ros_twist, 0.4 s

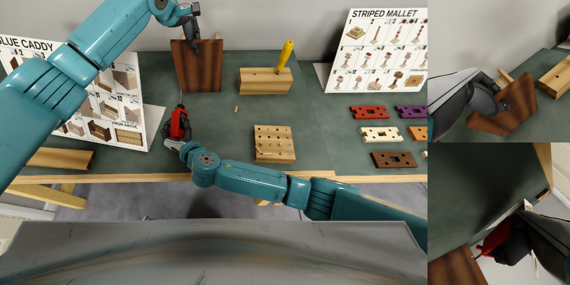R 468 111 860, 100 1 -8, -4 91 -42, 33, tips -2 24 121, 22 70 125, 5 76 126. L 666 55 989, -4 -26 -97, -99 11 2, 10, tips 18 -29 125, 20 -55 124, 4 -54 123. Base. Head 0 62. Camera 124 0 1364, 47 0 -88, 0 -100 0

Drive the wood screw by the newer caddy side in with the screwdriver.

right_twist: {linear: {x: 0.016, y: 0.009, z: 0.001}, angular: {x: 0.00, y: 0.00, z: 0.00}}
right_gripper: {position: 0.018}
right_thumb: {thumb_x: 0.004, thumb_y: 0.001, thumb_z: 0.001}
right_index: {index_x: 0.002, index_y: 0.003, index_z: 0.002}
right_middle: {middle_x: 0.000, middle_y: 0.000, middle_z: 0.000}
left_twist: {linear: {x: 0.000, y: 0.000, z: 0.000}, angular: {x: 0.00, y: 0.00, z: 0.00}}
left_gripper: {position: 0.000}
left_thumb: {thumb_x: -0.003, thumb_y: -0.001, thumb_z: -0.002}
left_index: {index_x: 0.000, index_y: 0.000, index_z: 0.000}
left_middle: {middle_x: 0.000, middle_y: 0.000, middle_z: 0.000}
cmd_vel: {linear: {x: 0.000, y: 0.000}, angular: {z: 0.000}}
head: {pan: 0.00, tilt: 0.00}
